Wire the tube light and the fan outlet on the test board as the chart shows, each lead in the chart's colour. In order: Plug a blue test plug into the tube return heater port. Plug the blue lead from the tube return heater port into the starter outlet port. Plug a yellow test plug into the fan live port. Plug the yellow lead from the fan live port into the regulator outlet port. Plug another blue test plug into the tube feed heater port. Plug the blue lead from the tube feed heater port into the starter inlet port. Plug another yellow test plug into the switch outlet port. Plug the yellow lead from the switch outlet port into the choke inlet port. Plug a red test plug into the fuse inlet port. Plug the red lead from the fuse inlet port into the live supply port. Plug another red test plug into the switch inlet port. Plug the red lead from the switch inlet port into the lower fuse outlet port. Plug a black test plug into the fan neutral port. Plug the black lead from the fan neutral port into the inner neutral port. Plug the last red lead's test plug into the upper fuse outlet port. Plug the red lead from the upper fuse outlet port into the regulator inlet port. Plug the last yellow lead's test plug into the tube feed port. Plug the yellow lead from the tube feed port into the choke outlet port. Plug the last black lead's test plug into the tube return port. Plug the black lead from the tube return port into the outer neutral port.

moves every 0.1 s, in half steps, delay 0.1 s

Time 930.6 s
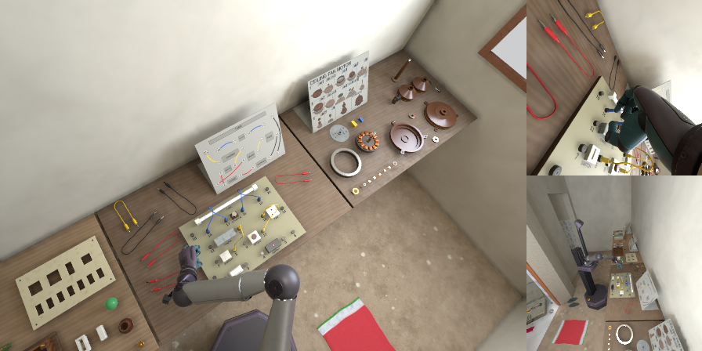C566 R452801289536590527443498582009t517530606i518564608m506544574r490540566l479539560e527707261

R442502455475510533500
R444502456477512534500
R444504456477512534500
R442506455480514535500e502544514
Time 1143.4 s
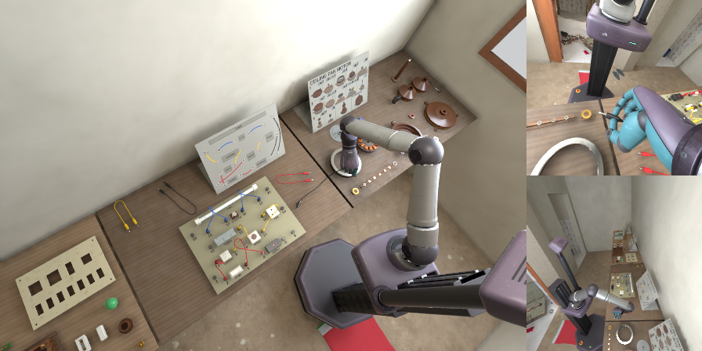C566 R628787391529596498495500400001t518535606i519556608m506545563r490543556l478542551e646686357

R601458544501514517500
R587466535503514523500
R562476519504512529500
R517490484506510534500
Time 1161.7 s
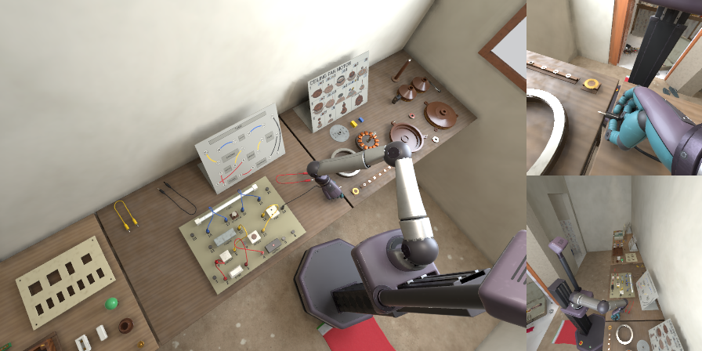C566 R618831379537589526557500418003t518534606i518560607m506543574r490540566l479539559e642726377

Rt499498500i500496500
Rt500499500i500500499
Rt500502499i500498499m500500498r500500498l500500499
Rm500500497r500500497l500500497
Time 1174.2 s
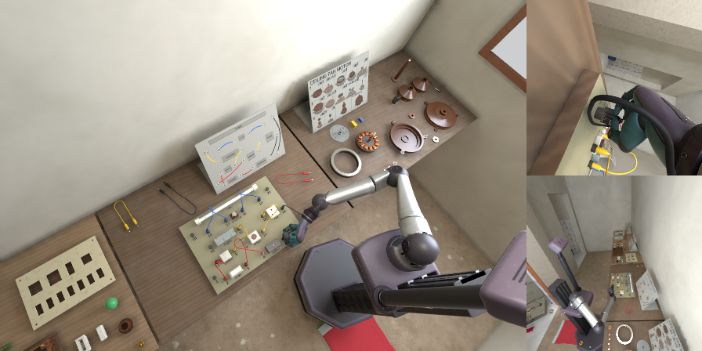C566 R545819314412544484518500402000t515536606i518556609m507545562r490543555l478542551e665772375

hold
R502504499t504517490i504483488m500500501r500500501
R502498499t503508495i502493494m500499505r500499502l500499501
R501496497t502497499i500505498m500497508r500498506l500499505
R501494497t502493501i499509499m500499508r500498509l501498505
R506490498t501492503i498510500m499500506l501499504
R511486500t501492503i499506501m499501505l500500502
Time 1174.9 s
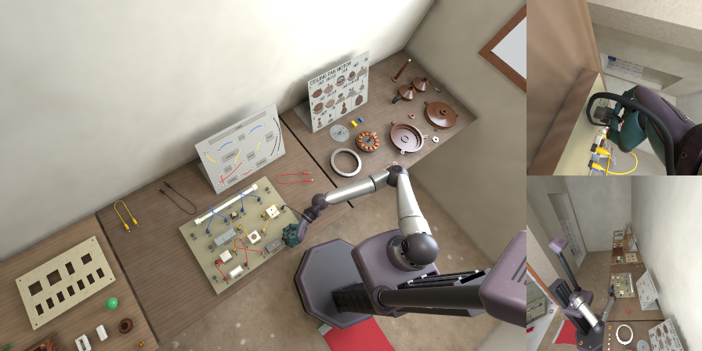C566 R545819314412545484518500402003t517533605i519560607m507543570r490541561l478540555e665771375

R517472504t501495501r500500502l500500502
R521458504t500498499i500499500m500500502
R524436501t500501499l500500502
R526418500t500502499
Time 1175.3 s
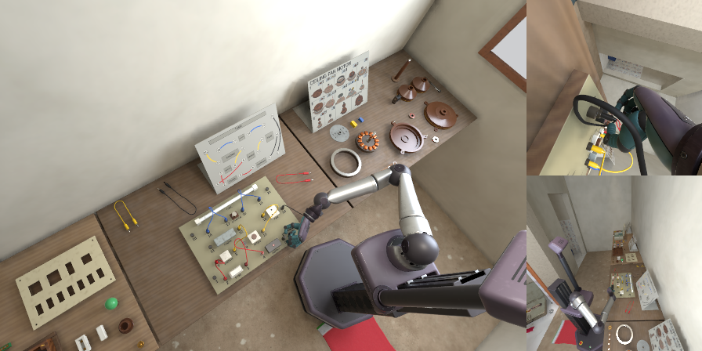C566 R548814314412545484518500402013t518526607i518566608m506544574r490540566l478540558e669767376

R526408500l500500501
R522412499t500502500l501499501
R515438500
R508466499
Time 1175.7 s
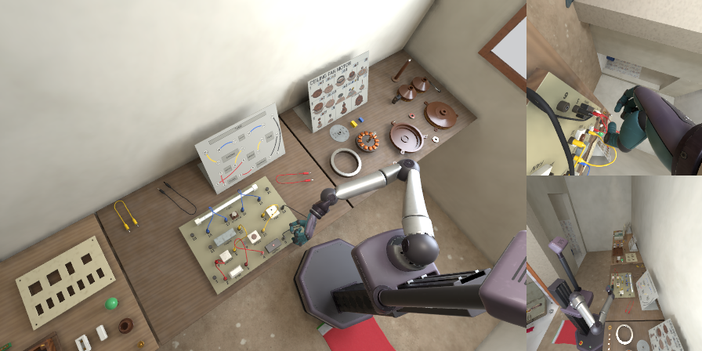C566 R551800314412545484518500402011t518528607i517565608m506543574r490540566l479539559e672757377

hold
hold
hold
R511486511500502496500
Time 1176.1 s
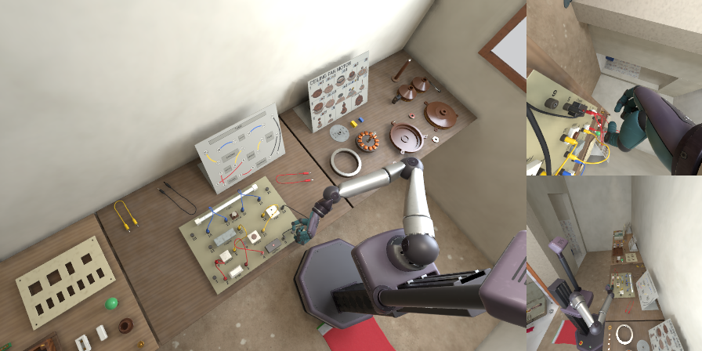C566 R552797314412545484518500402011t518529607i517565608m506543574r490540566l479539560e673756377

R519472524502506488500t500503498i501496498m500500499r500500499l500500499
R532450543503510477500t500501500i500499500m501500500r500499500l500500501
R540436557506512467500t500504498i501495498m500500499r500500499l500500499
R544432568507512460500t500499501i500501501m500500501r500500501l500500501
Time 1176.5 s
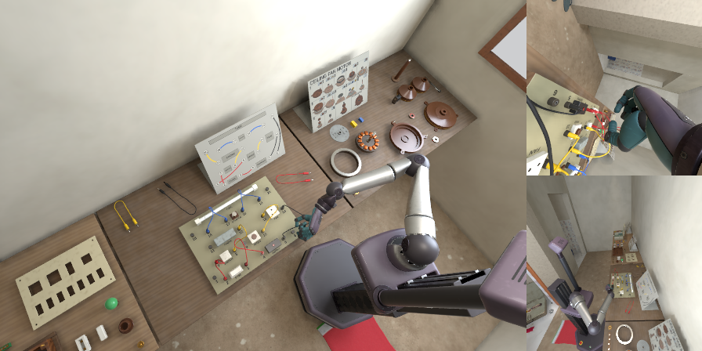C566 R556791321417554488513499401008t518531606i518563607m507543574r490540566l479539560e676743378

R546440576506510458500t500503499i501496499m500500499r500500499l500500499
R547460580505506456500t499498501i499502501m500500501r500500501l500500501
R545478581504502455500
R545492581504500453500t500498501i499502501
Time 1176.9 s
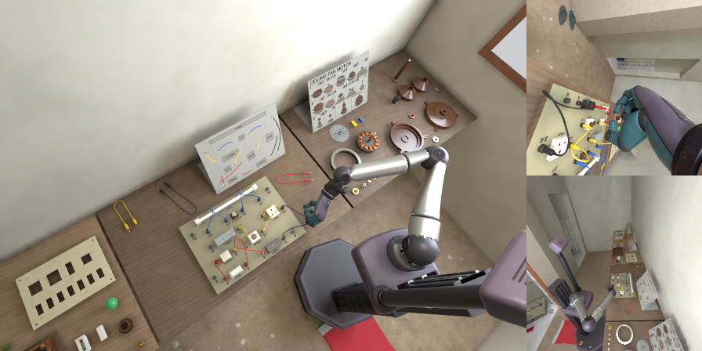C566 R565784334432573494509500400007t517531606i518563607m506543574r490540566l479539560e679724375

R542498582504500453500
R539502581506498452500
R536504580506498452500
R534506579506498452500
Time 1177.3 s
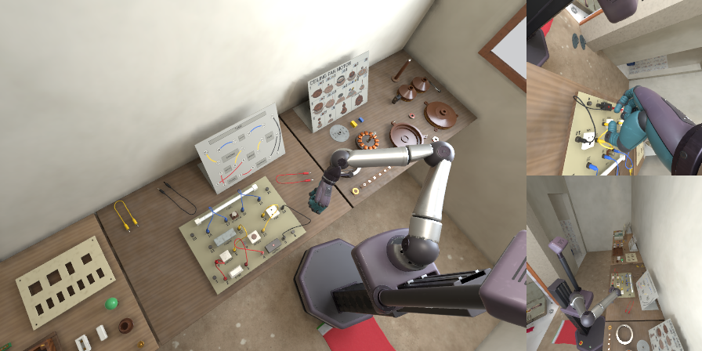C566 R572785347454589495510500400008t518530607i518564608m506543575r490540566l479539560e674714373

R532510580506498452500
R529514579506498454500
R528516580508496453500
R520518578508496453500
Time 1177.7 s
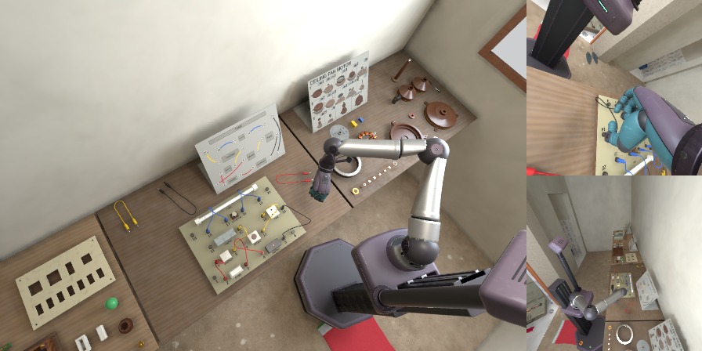C566 R578787361479598497511500401008t518530607i518564608m506543575r490540567l479539560e664710373

R514522579507496451500
R507534582506496452500
R501548584506496454500
R495566585507496456500
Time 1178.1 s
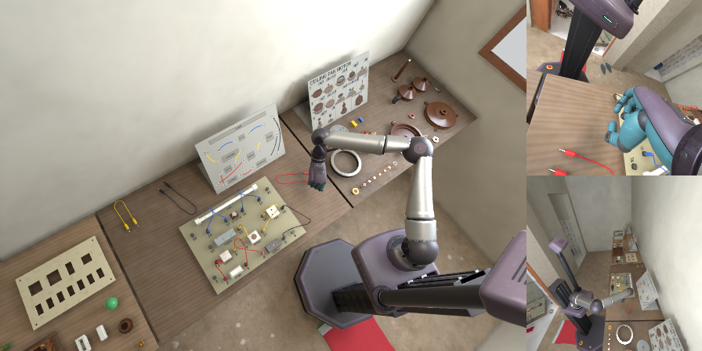C566 R581792375506600500513499401008t518530607i518564608m506543575r490540567l479539560e648713374

R493578581508496457500
R491590569509496459500
R493596555509496461500
R497598534507496465500
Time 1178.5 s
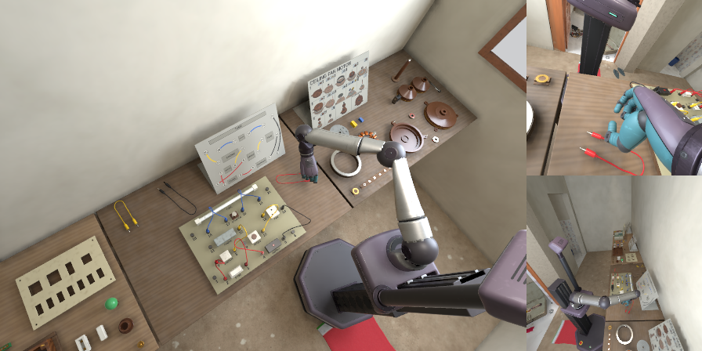C566 R580805388529596504514499401008t518530607i518563608m506543575r490540567l479539560e630726374

R500592515506498469500
R503574503506498478500
R503554497504498485500
R503530497
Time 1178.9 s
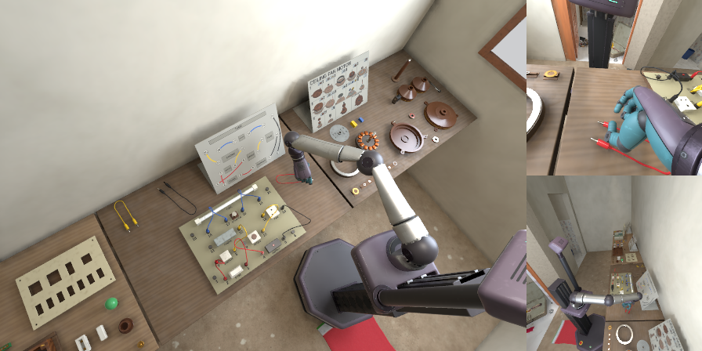C566 R580818390543590506515500401008t518530607i518563608m506543575r490540567l479539560e619738371

hold
hold
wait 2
R502500499
R504500500 B500501500
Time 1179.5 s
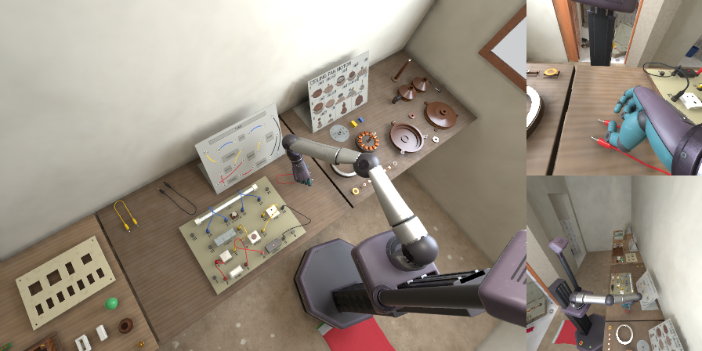C566 R580820390544589507516500401008t518530607i518563608m506543575r490540567l479539560e618740371

R507500501 B499502500
R510498502 B499504500
R511498504 B499505500
R514498507 B499506500
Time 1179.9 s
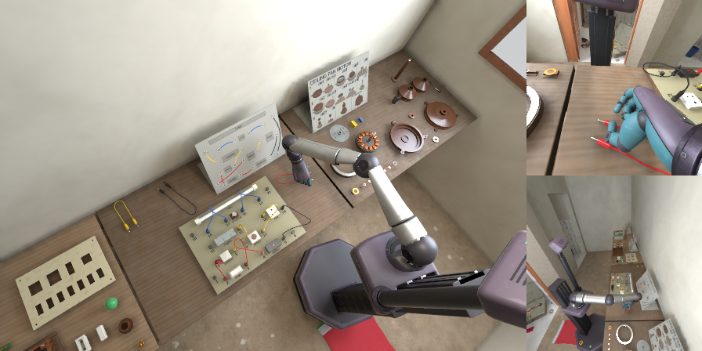C566 R580820389544589507516500401008t518530607i518564608m506543575r490540567l479539560e617740370

R517498508 B498506500
R519498509 B498507500
R522498510 B498509500
R523498512e516506506 B498510500
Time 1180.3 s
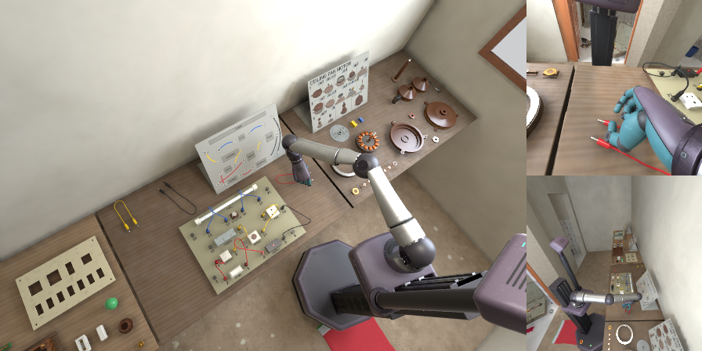C566 R580820389544589507516500401008t518530607i518564608m506543575r490540567l479539560e616739369

R523498514 B497511500
R528498514 B497512500
R529496516 B497512500
R531498517 B497513500
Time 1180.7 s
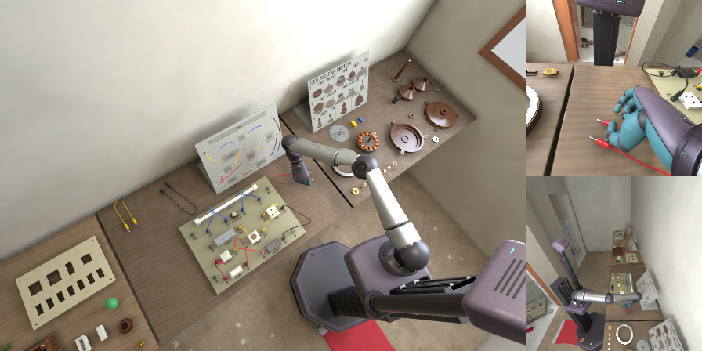C566 R579820389544589507516500401008t518530607i518564608m506543575r490540567l479539560e615739368

R532500519 B496514501
R534500518 B496515500
R533500516 B496515500
R536498519 B496515500
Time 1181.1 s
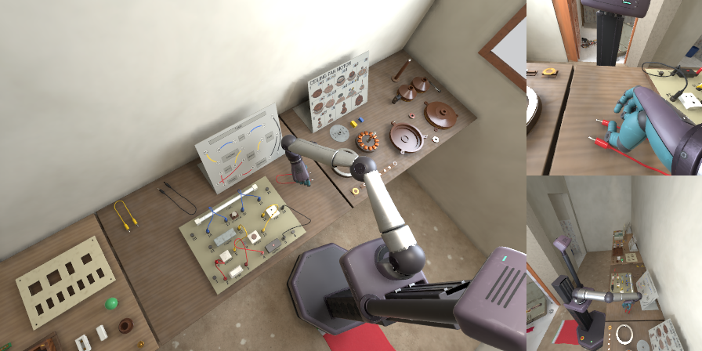C566 R579820389544589507516500401008t518530607i518564608m506543575r490540567l479539560e613739365

R537498521 B496516501
R538498523 B496516500
R538498523 B496517500
R538498523 B496517500
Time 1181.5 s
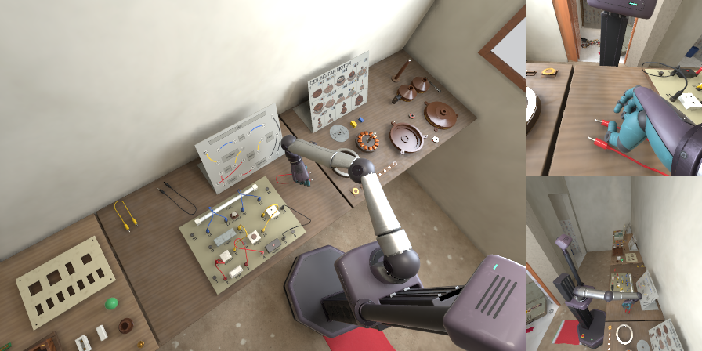C566 R579820389544589507516500401008t518530607i518563608m506543575r490540567l479539560e610738363

R538498523 B496517500
R538498523 B496517500
R541498524 B496517500
R540498522 B496517501
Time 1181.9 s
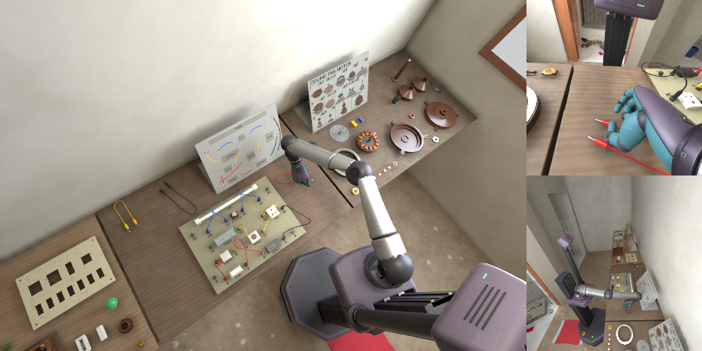C566 R579820389544589507516500401008t518530607i518564608m506543575r490540567l479539560e607737360

R540498522 B495517501
R537498521 B495516500
R537498521 B496516500
R537498521 B497515500
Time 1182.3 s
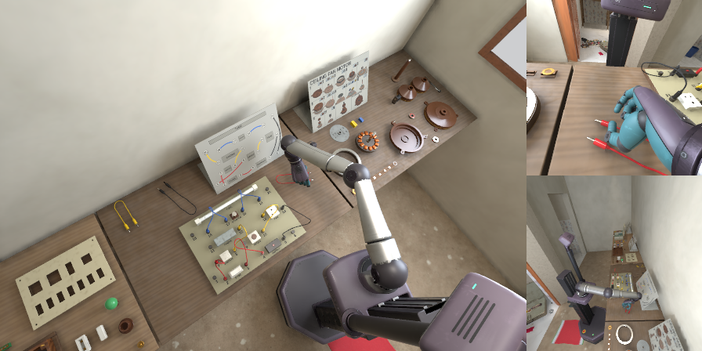C566 R579820389544589507516500401008t518530607i518564608m506543575r490540567l479539560e604737356

R535500522 B497515500
R535500520 B496515500
R531498517 B496514500
R530498515 B496513500
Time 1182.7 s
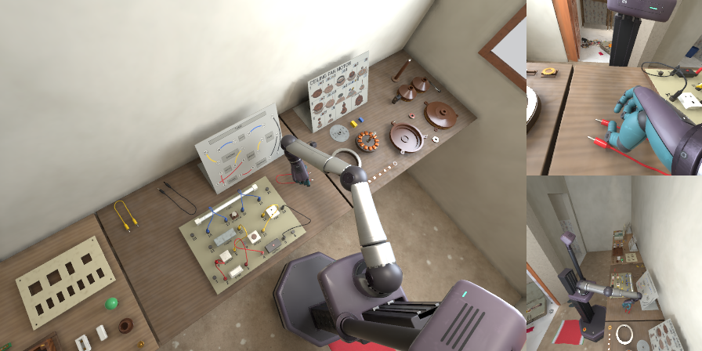C566 R579820389544589507516500401008t518530607i518564608m506543575r490540567l479539560e601737353

R531498517e515508504 B497512500
R529498516 B497512500
R526500515 B498511500
R523500512 B498510500
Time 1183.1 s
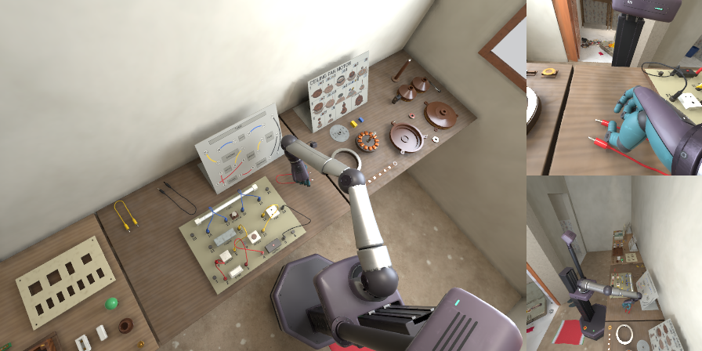C566 R579820389544589507516500401008t518530607i518564608m506543575r490540567l479539560e599738351

R522500510 B498509500
R519498509 B498508500
R518498507 B498506500
R517498508 B498505501
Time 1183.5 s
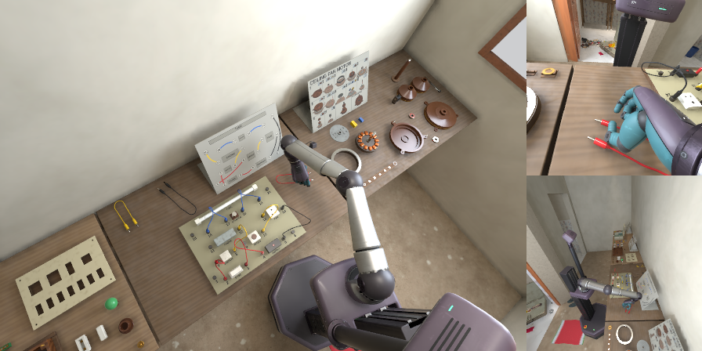C566 R579820389544589507516500401008t518530607i518564608m506543575r490540567l479539560e597738350

R513498505 B499504501
R510498502 B499504500
R505500502
R504500500
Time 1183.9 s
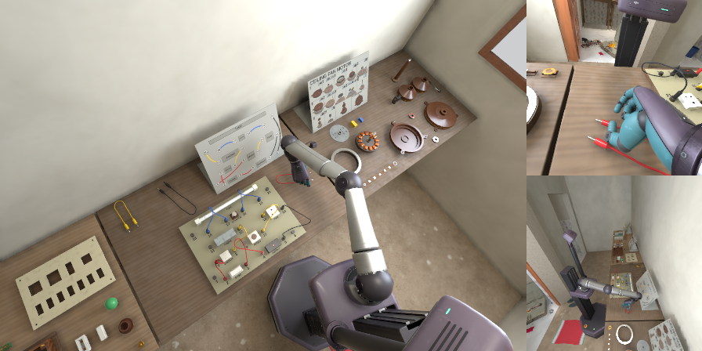C566 R579820389544589507516500401008t518530607i518563608m506543575r490540567l479539560e596739349

hold
hold
hold
R504502498
R506504498
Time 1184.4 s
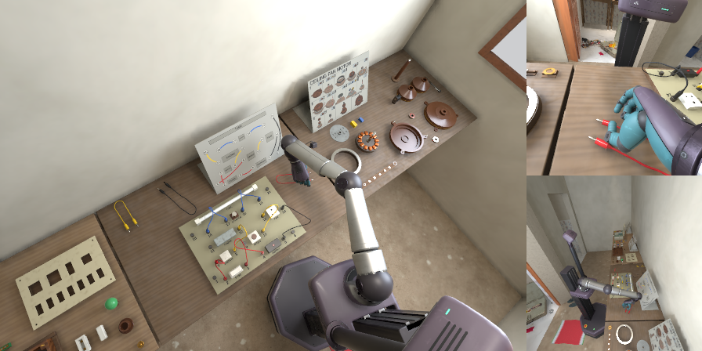C566 R579821389544589507516500401008t518530607i518563608m506543575r490540567l479539560e596739349

R508510499
R508514499500498500500
R506518499
R504518500
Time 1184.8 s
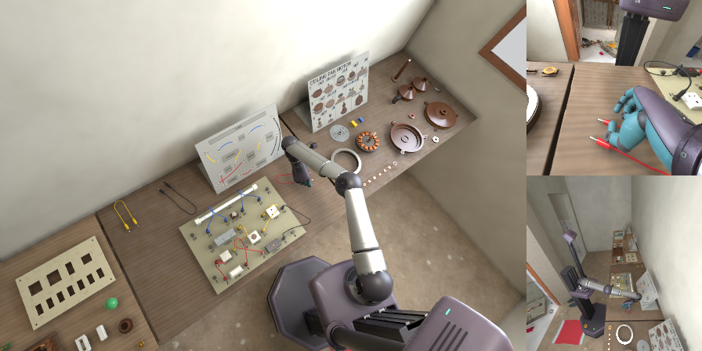C566 R580823389544589507517500401008t518530607i518563608m506543575r490540567l479539560e596740349

R504518500
R504520500502500499500
R504520498
R503518497
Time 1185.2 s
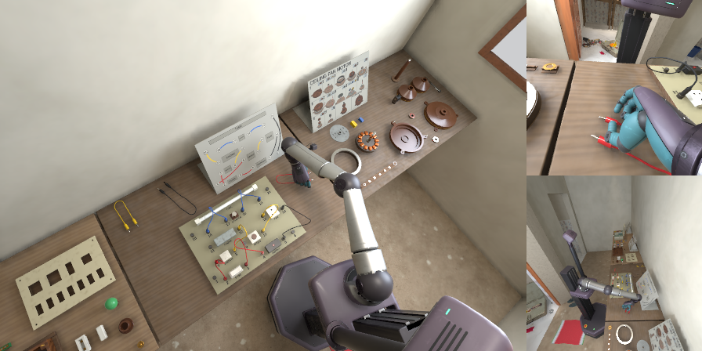C566 R581826389545589508517500401008t518530607i518564608m506543575r490540567l479539560e596742349

R503516497
R502516495
R503514492
R502512490
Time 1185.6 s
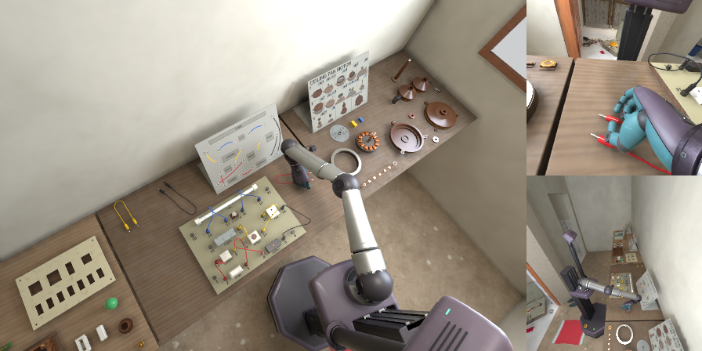C566 R581829389545589508517500401008t518530607i518563608m506543575r490540567l479539560e595744349

R503510492
R504508494t499500500
hold
hold
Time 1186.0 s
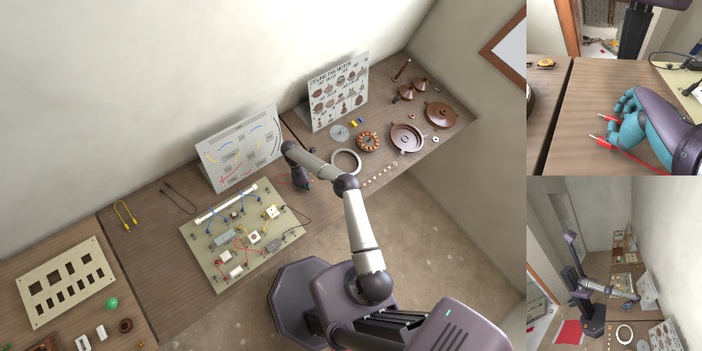C566 R581830388545589509517501401007t519531606i518564608m506543575r490540567l479539560e596743349

R504506498t498499500
Rt497499500
Rt497498501
hold
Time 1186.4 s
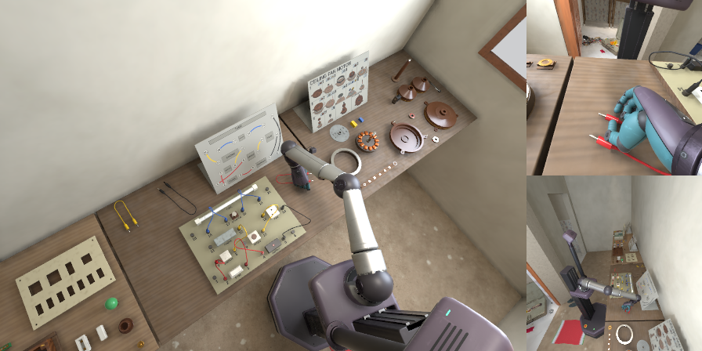C566 R581830388545589509517502401007t518532605i518563608m506543575r490540567l479539560e596743349

hold
Rt497497501
hold
R502502499
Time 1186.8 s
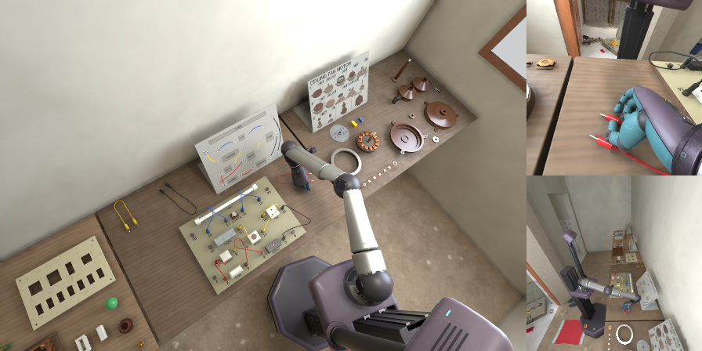C566 R581830388545589509517502401007t518531606i518564608m506543575r490540567l479539560e596743349

R502500499
R501500497t496497501
R501496493t500500501
R501496491t502501500
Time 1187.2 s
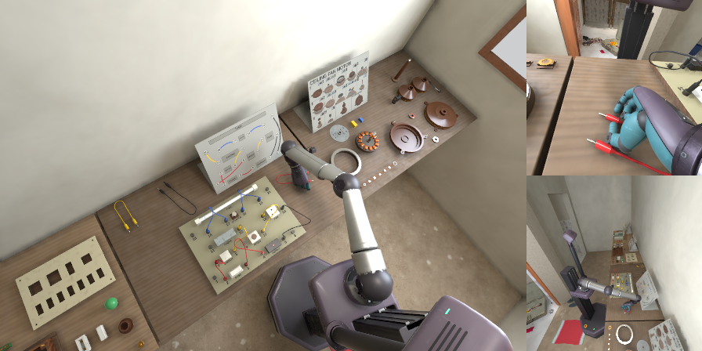C566 R581830388545589508517501401010t515529607i518564608m506543575r490540567l479539560e596743349

R501500491
R501502493
R503502497
hold
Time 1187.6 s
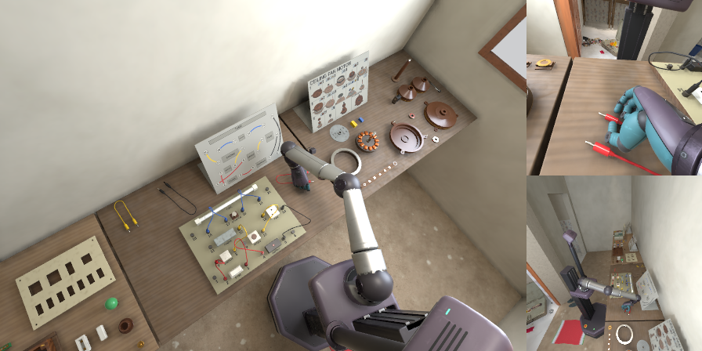C566 R581830387545589508517500401009t517530607i518564608m506543575r490540567l479539560e596743349

hold
R501500497
R501500497
hold
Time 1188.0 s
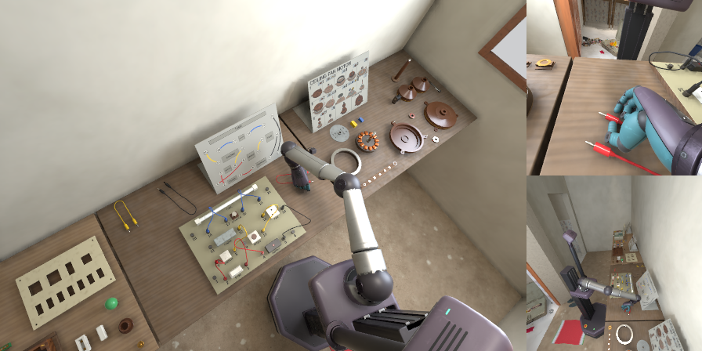C566 R581830387545589508517500401009t517530607i518563608m506543575r490540567l479539560e597743349

hold
hold
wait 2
R502500499
R502502499
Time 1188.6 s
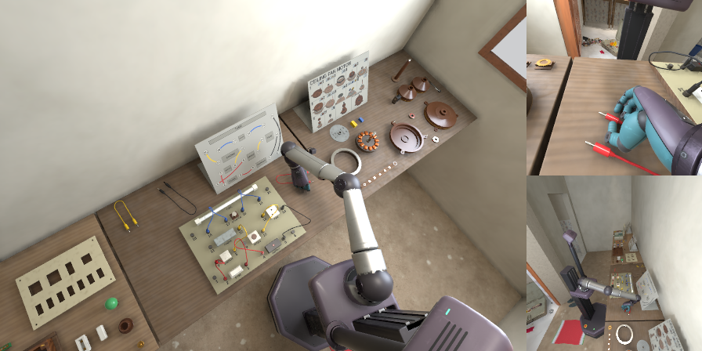C566 R581830387545589508517500401009t517530607i518564608m506543575r490540567l479539560e596743349

hold
R501502497
hold
Rt500501500
hold
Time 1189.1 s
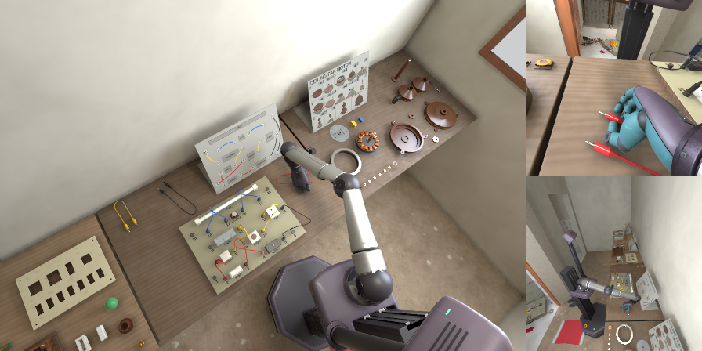C566 R581831387545589508517500401008t518530606i518563608m506543575r490540567l479539560e596743349

hold
hold
Rt500505500i501495500
hold
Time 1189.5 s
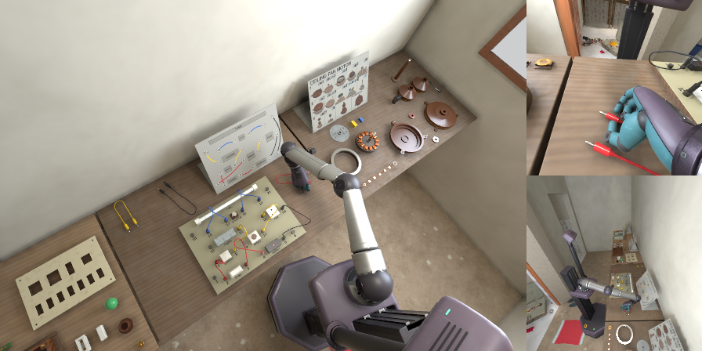C566 R581831387545589508517500401007t518531606i518563608m506543575r490540567l479539560e596743349

hold
Ri500495500
Rt499498500i499499500
Rt499500499i500498499m500500498r500500498l500500498
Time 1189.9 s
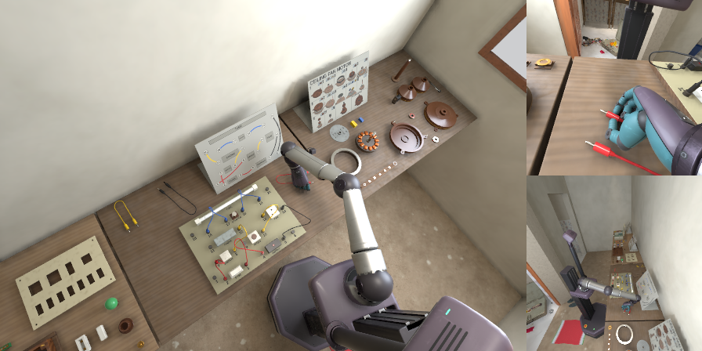C566 R581831387545589508517500401002t518534607i518558608m506543575r490540567l479539560e596743349

Rt500501498i501498498m500500497r500500497l501500497
Rt500504498i501496498m500500497
Rt500503499i500497499m500500497r500500497l501500497
Rt500501500i500499500m500500497r500500497
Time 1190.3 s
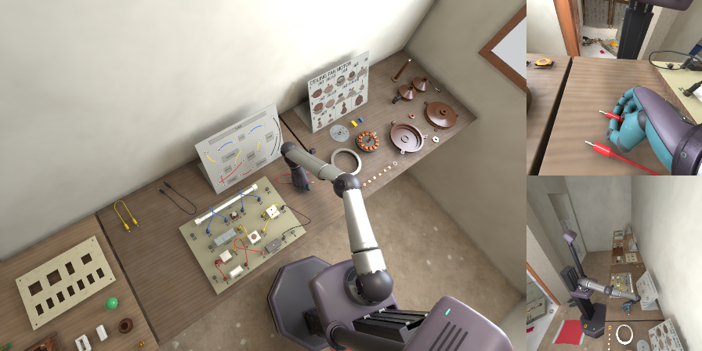C566 R581831387545589508517500401001t518534605i519557607m506543572r490540564l479539557e596744349

Rm500500497l500500498
Ri500499500m500500497r500501498l500501499
R502502499
hold
hold
